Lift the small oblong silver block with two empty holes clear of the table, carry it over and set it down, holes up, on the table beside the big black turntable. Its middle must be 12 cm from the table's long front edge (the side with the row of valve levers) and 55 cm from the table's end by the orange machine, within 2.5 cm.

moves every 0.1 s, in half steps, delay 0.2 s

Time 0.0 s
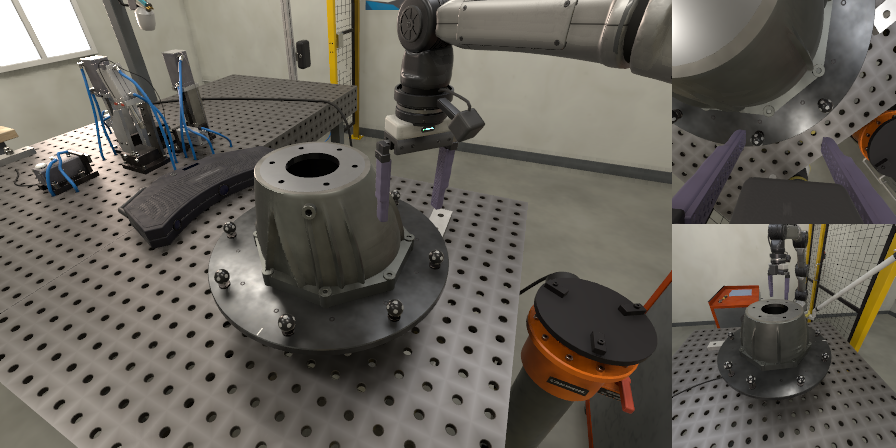C537 R528574359504600499595496530080e564515293

hold
R516500508502500501500
R539498520504500500500
R560498536508504503500
R576498553510508504500
R577502565511512502500
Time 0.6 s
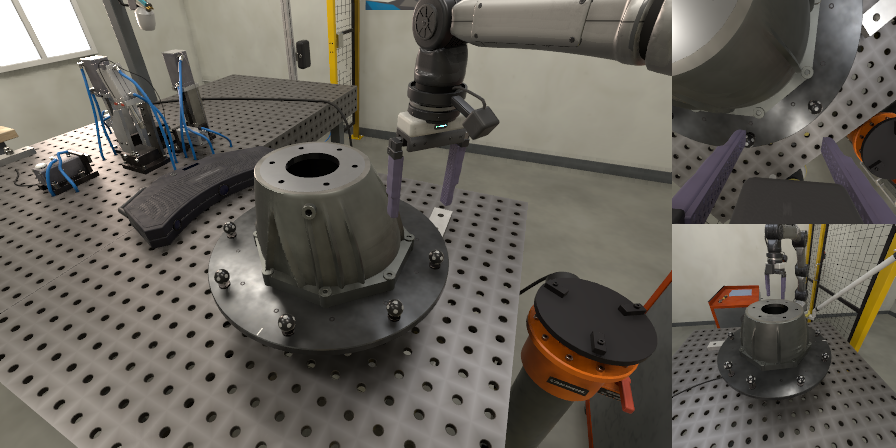C537 R534574362504600501595496530080e566515293

R569512575511516502500
R561518579511516502500
R558522580509516501500
R552524583510516499500
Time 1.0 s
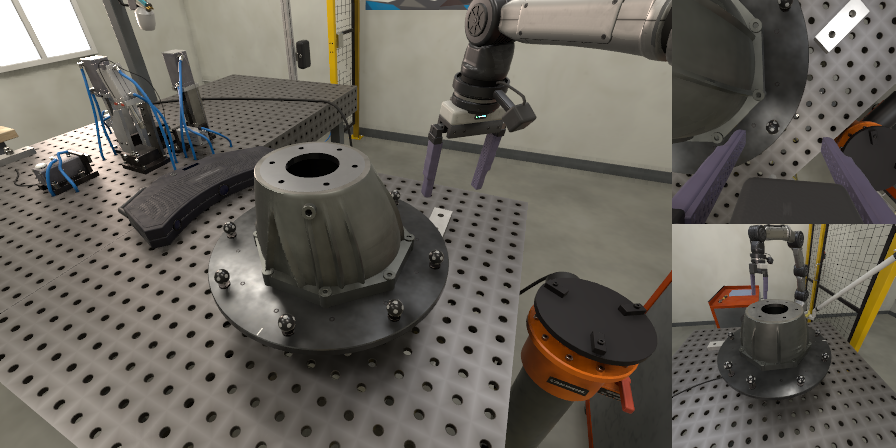C537 R551575377501600509598497519080e571515297

R544528587512516500500
R540532587512516500500
R536538585510516499500
R529546585510516499500
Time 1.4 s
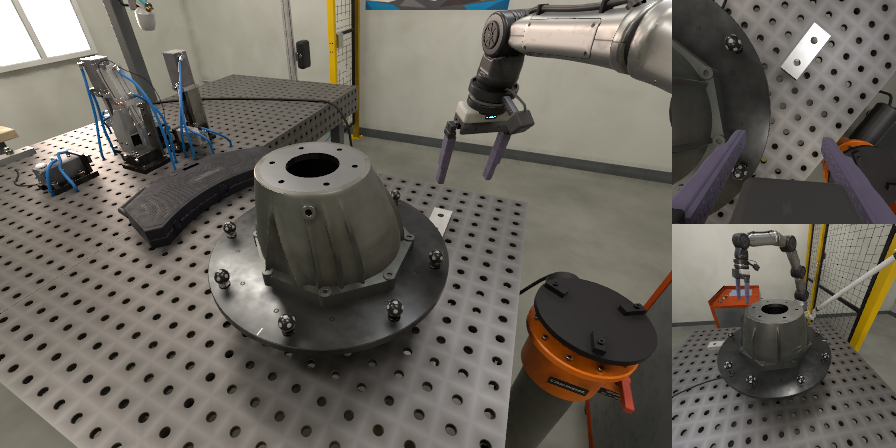C537 R562581395502599515600497507080e573520308

R521554582510514499500
R514560578510514499500
R506566573510514499500
R500572567510512499500
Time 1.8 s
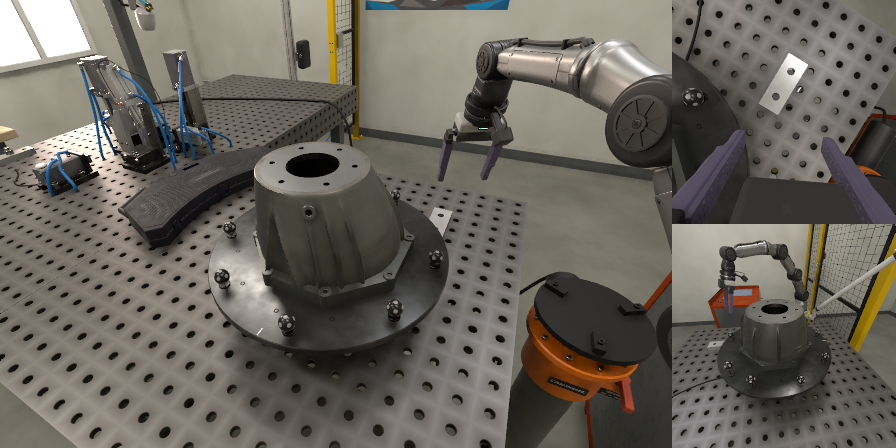C537 R568592413505598522600496495080e574530322

R493578560509512501500
R490584553507512500500
R490588546507512497500
R491582537506510499500
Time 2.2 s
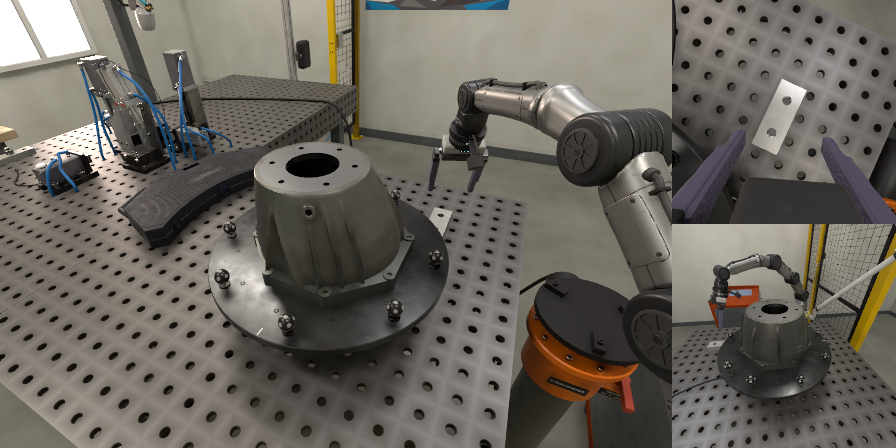C537 R568609427507596527599497485080e572541334

R493574529504506500500
R496562517504504500500
R498546506
R499526502
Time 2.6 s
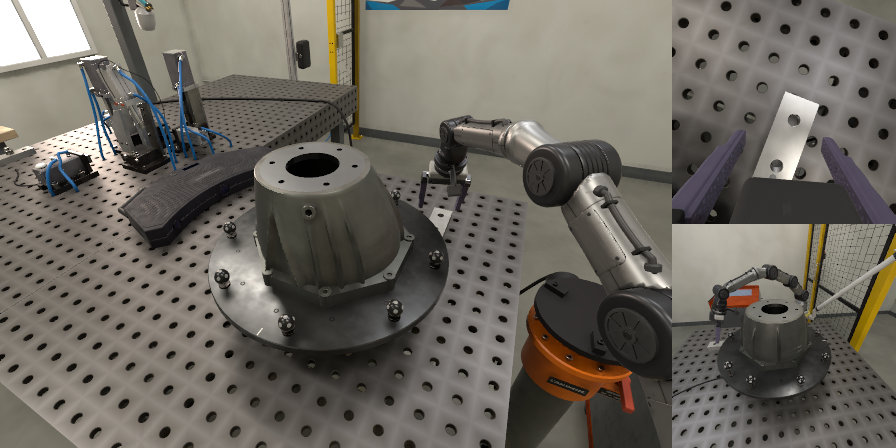C537 R566626434510595529598497478080e570553342

hold
R500502500
R500500500500502500500
hold
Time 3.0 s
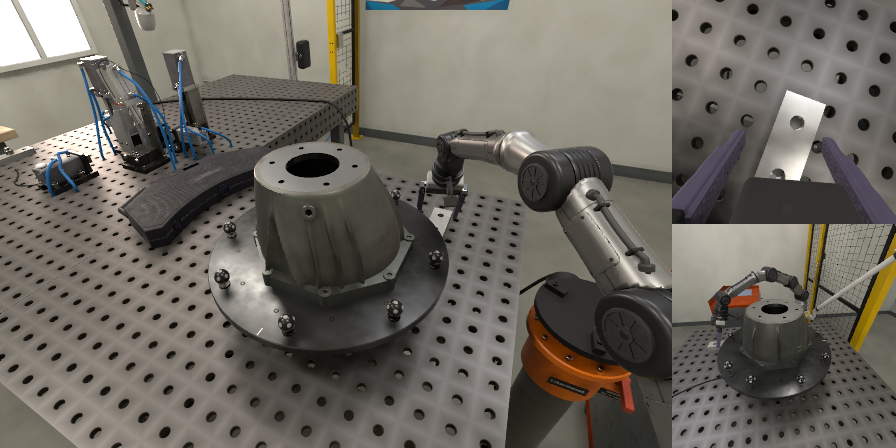C537 R566631435510595530597497478080e569556343

hold
R503512499
R506534499
R506540499
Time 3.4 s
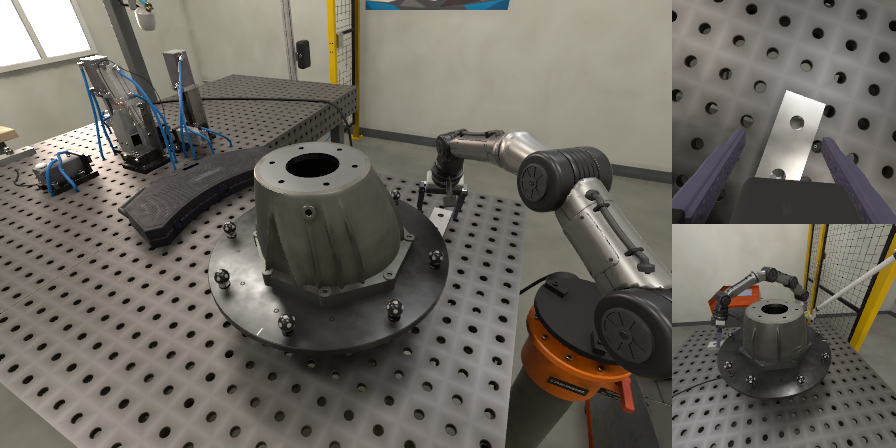C537 R566631435510595530597497477080e569556343

R503532499
R500518500
R500508500
hold
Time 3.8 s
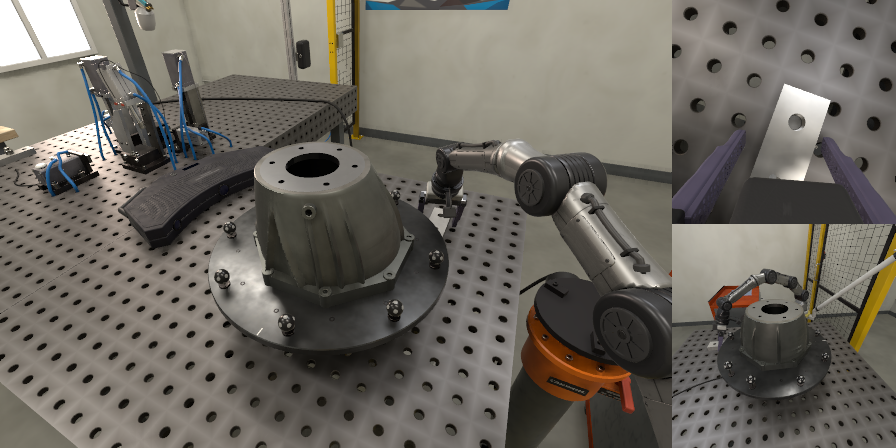C537 R567638435510595530597497477080e570558344

R500500500500500500460
R500500500500500500460
R500500500500500500460
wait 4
R500500500500500500460
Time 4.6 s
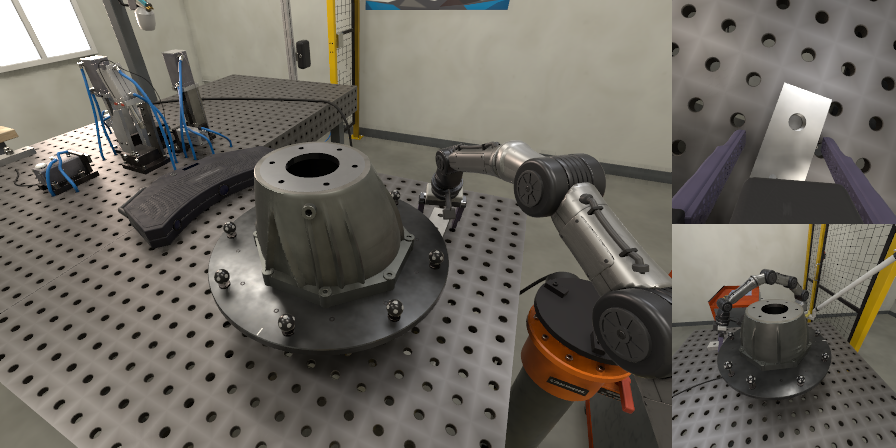C537 R567639435510595530597497477079e570559344

R500500500500500500460
R500500500500500500490
R500496500500500500490
R500478500500500500490
R499452497
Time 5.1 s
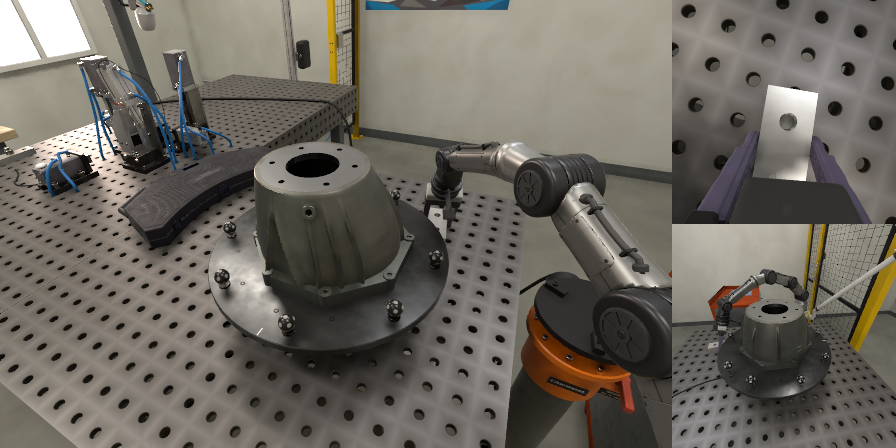C537 R567639434510595530597497477051e570559344

R496426491
R496422483
R498448489
hold
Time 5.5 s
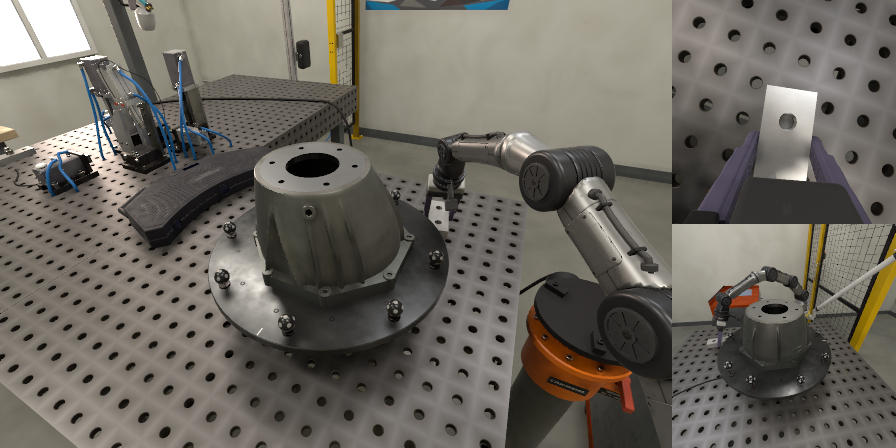C537 R567633434511595530597497477051e570554342

hold
hold
R505482477500496500500
R513464454500494500500
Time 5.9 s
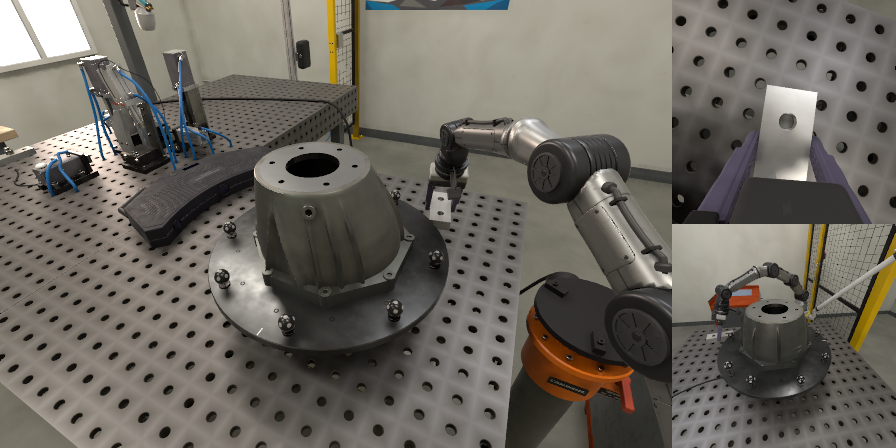C537 R567625432510595530597497477051e570551340

R516446434502492501500
R517442418500490500500
R515438413498490499500
R513440413498488499500
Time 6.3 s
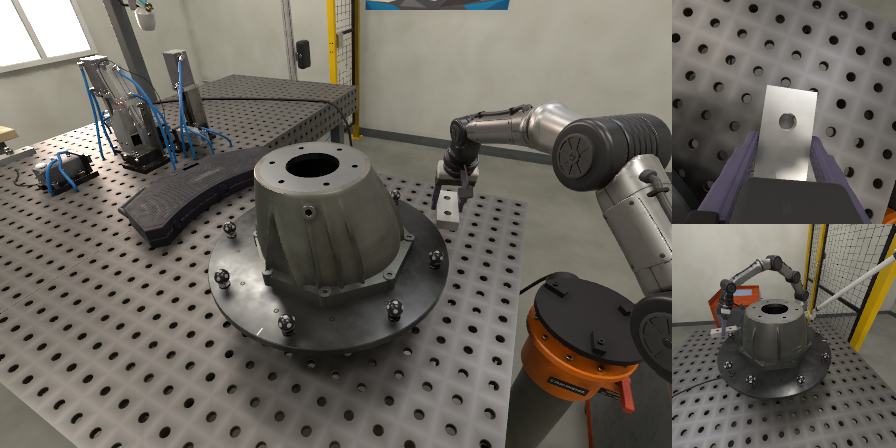C537 R569618423509595531598497481051e572540331

R509444408498488499500
R506446404498488499500
R502450404499488502500
R498450406499486502500
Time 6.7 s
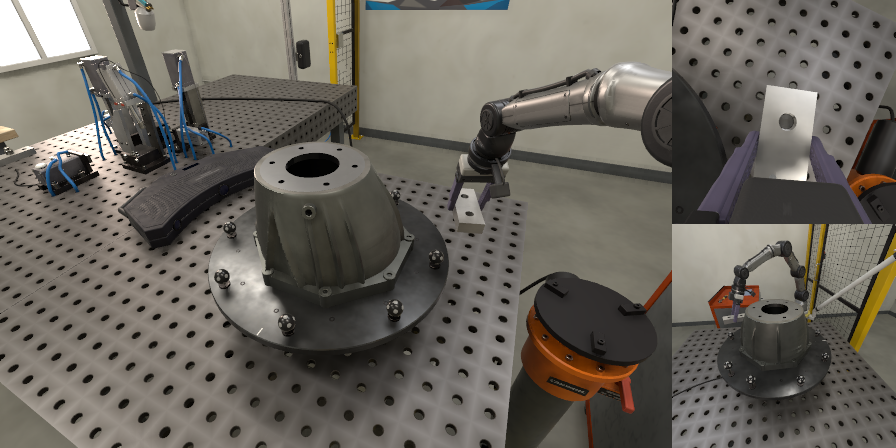C537 R571606406507594532599497489050e575524312

R492452405498486499500
R484454402498486499500
R477460402498484499500
R470464405497482501500
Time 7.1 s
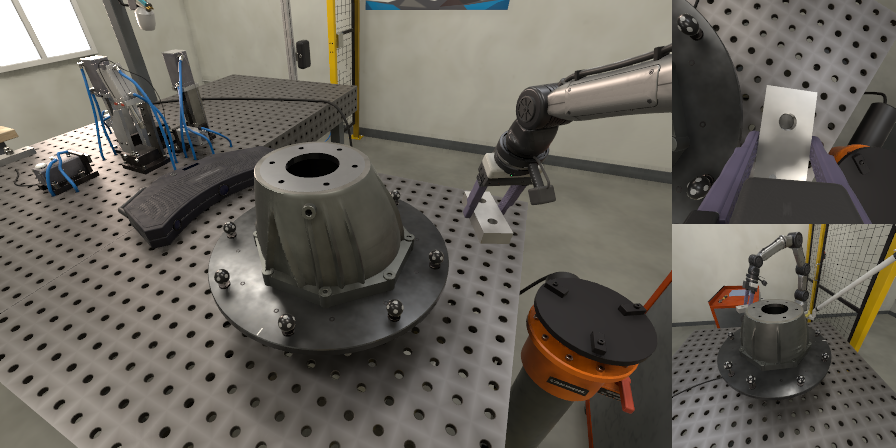C537 R571594382503594533600497500050e578515290

R461466409497482501500
R452466408500482500500
R445470411500480500500
R439476416497480501500
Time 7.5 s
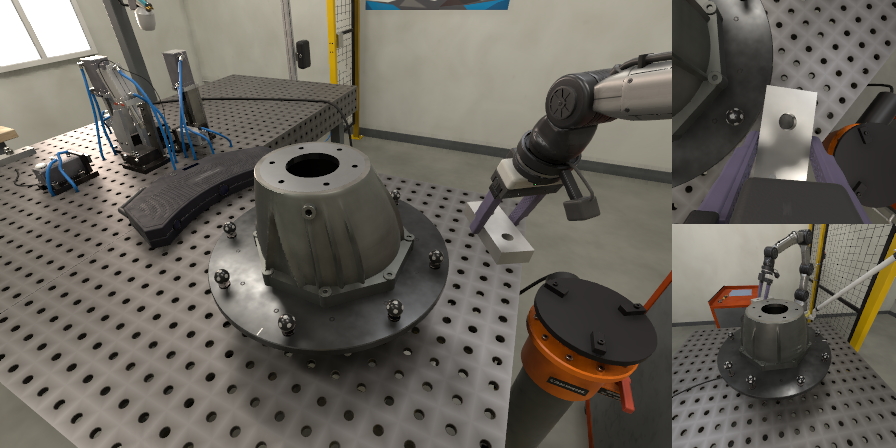C537 R564586362499595532599496513050e580511269

R432482421497480501500
R426488422499480502500
R420492428499478502500
R414496434497478501500
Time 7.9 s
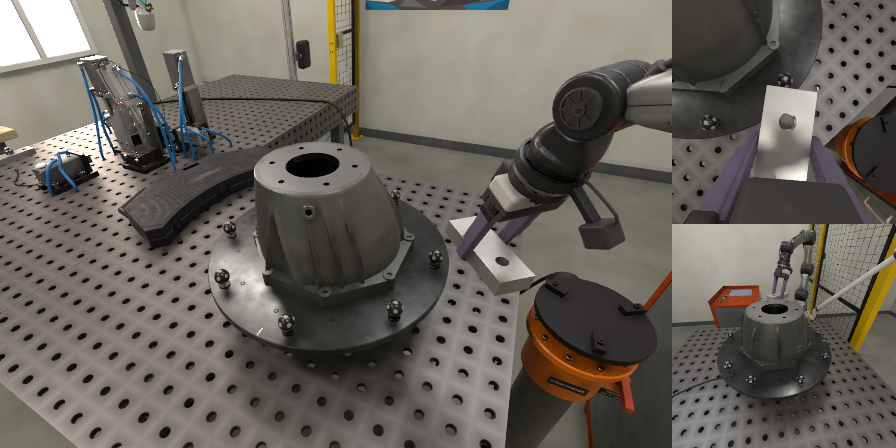C537 R550581343495595532596496528050e586511255

R407496438497478501500
R403496443500478500500
R401500447500480500500
R400504453499480502500
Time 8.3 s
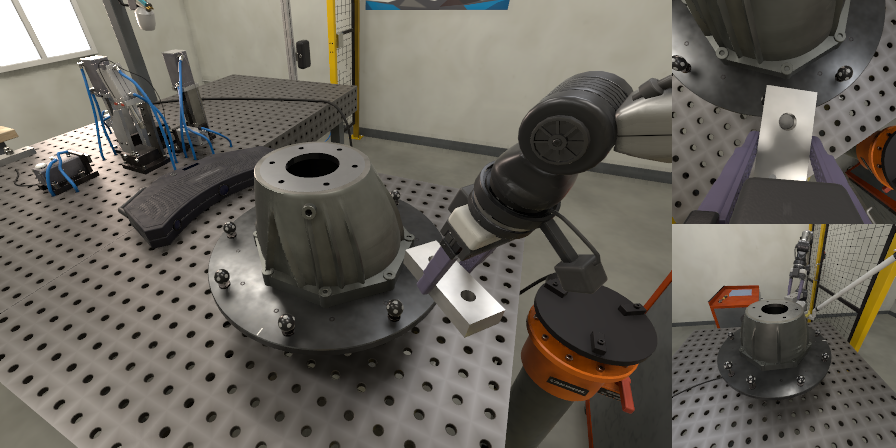C537 R532581328489595530590496543050e590511256

R396504462499478502500
R393506470499478502500
R392508476497480501500
R390510482500480500500
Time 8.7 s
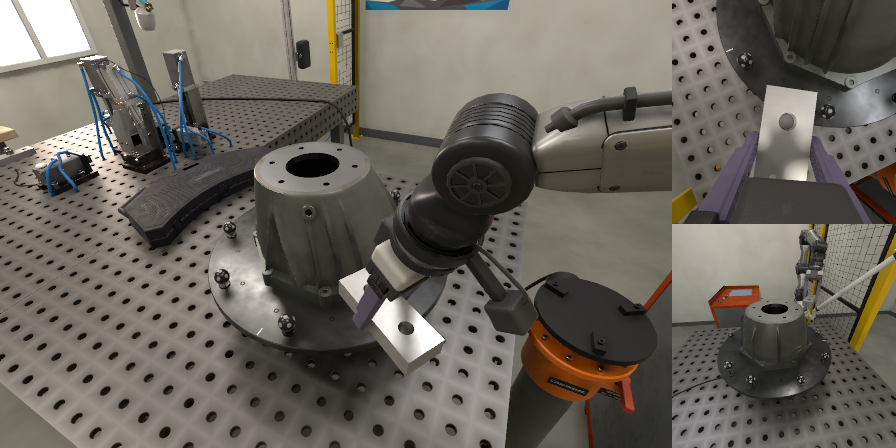C537 R509581318485594529582496557050e583511263

R390512490500480500500
R392514495499482502500
R392522502499482502500
R393532508500484500500
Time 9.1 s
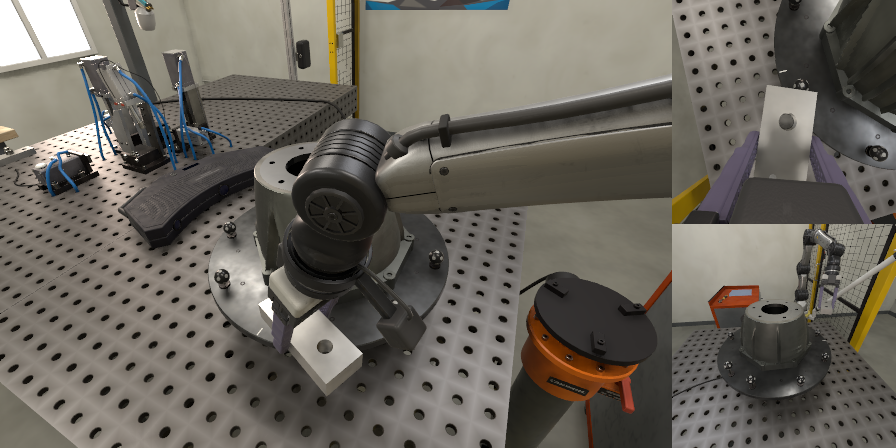C537 R485584315481595526573496568050e566512270

R397540513502484501500
R400544515501486503500
R404548520499488502500
R408550525500488500500
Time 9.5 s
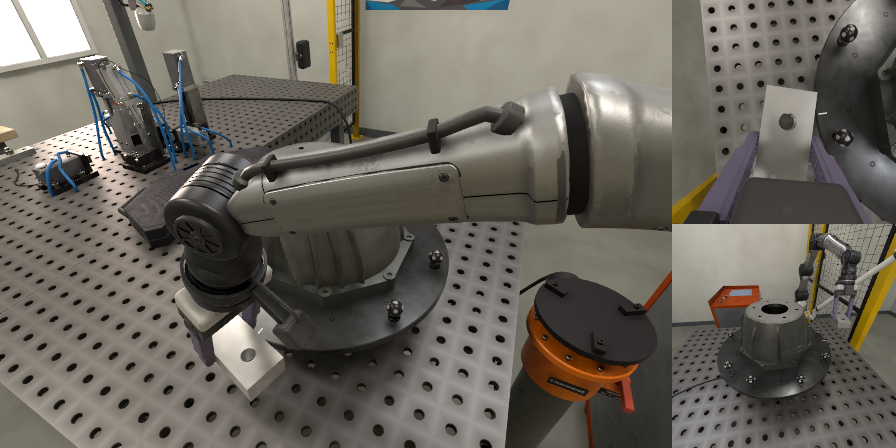C537 R462591316478595523564496577050e546519276

R413556525502488501500
R417560526501490503500
R420566525499490502500
R422570526500490500500
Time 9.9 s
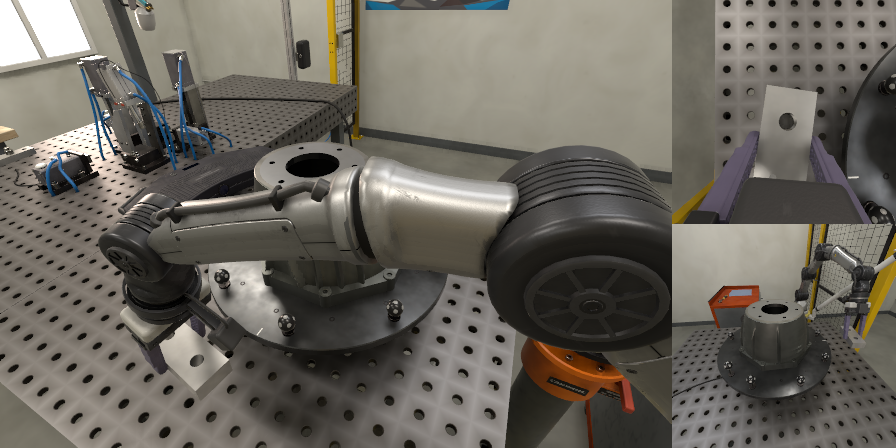C537 R441603321476595521556496583050e527531283

R428574528502492501500
R435578527502494501500
R448574522499494502500
R463568514499496502500
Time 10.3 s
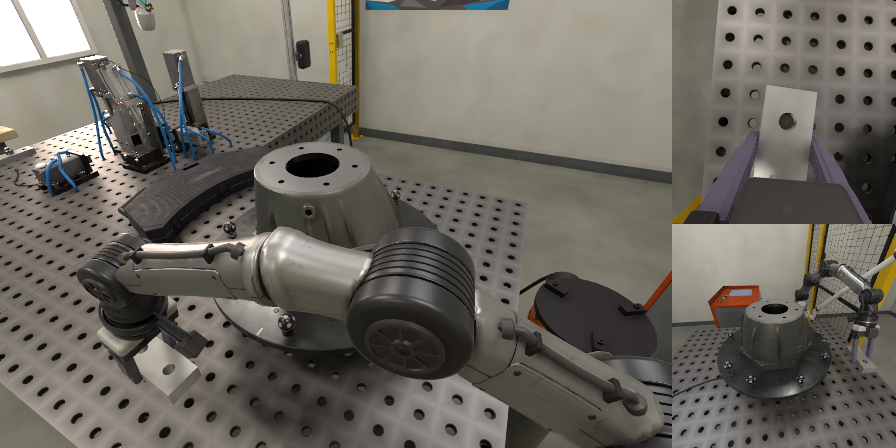C537 R424619326474595519550497587050e511548289

R476556508
R488548504
R494534501
R499522502
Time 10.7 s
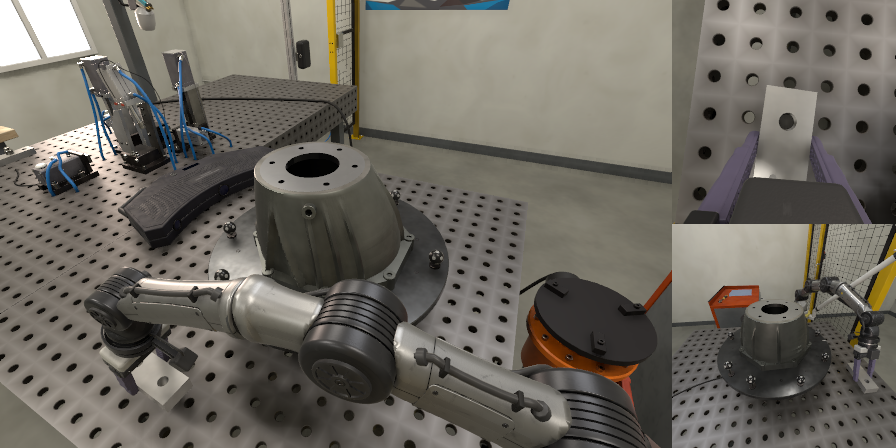C537 R416634330473595518547497588050e502564293

R500510500
hold
hold
R500504500500498500530
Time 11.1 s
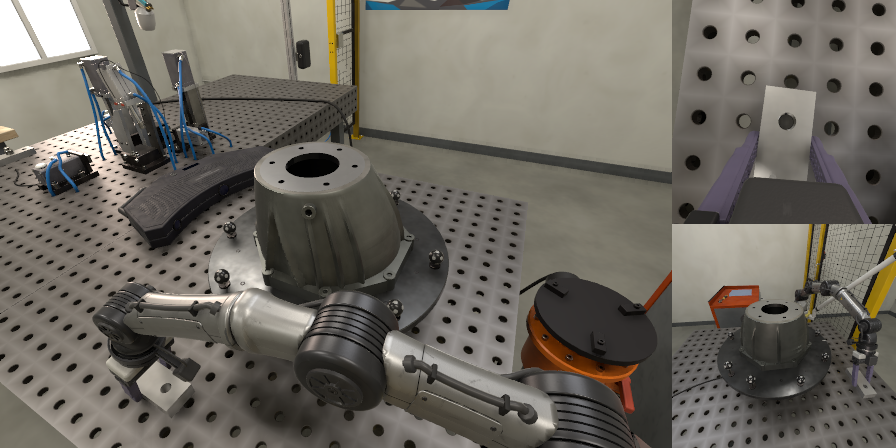C537 R415639330473595518547497588050e501567293

hold
hold
hold
hold
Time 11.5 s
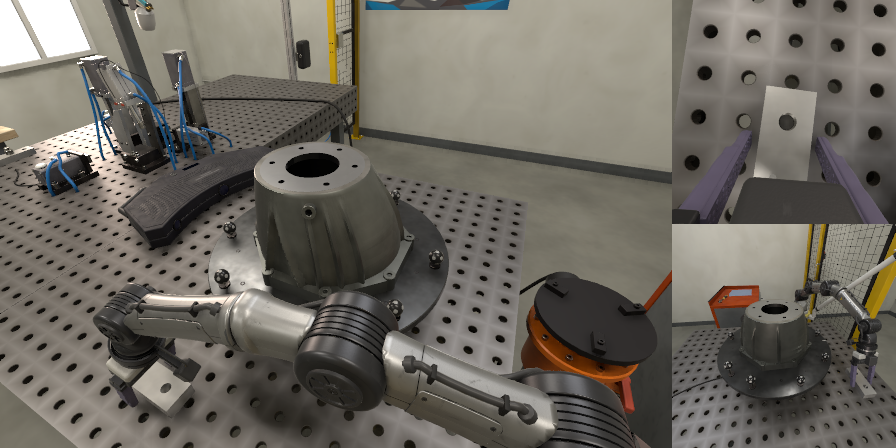C537 R414640330473595518547497588074e501567293

hold
R501486498
R504458498
R508430495
R515408495
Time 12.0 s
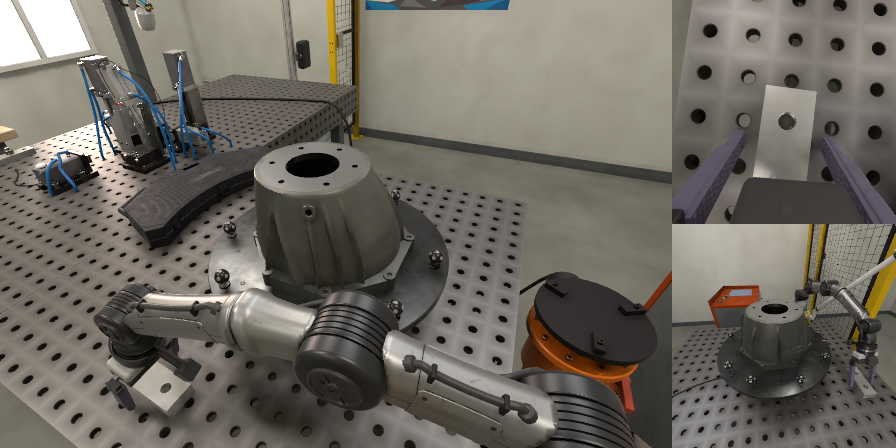C537 R415639330473595518547497588080e501566293

R519400493
R520406491
R515434491
R508470495
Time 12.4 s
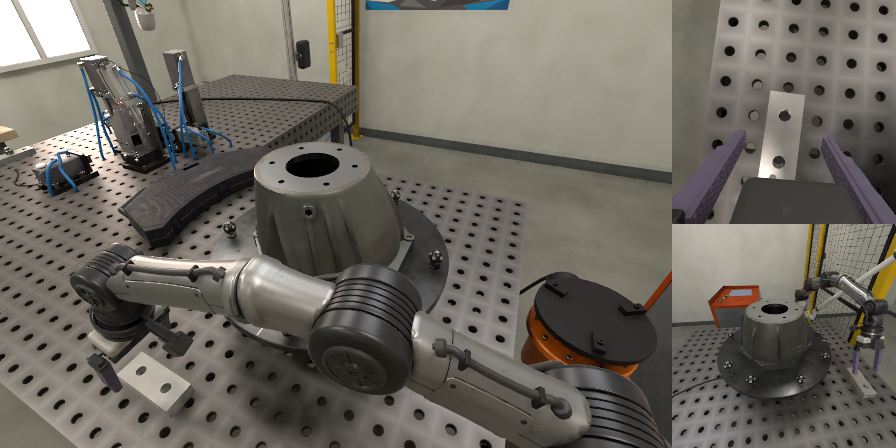C537 R418620329472594518547497588080e506556291

hold
hold
hold
R499500502
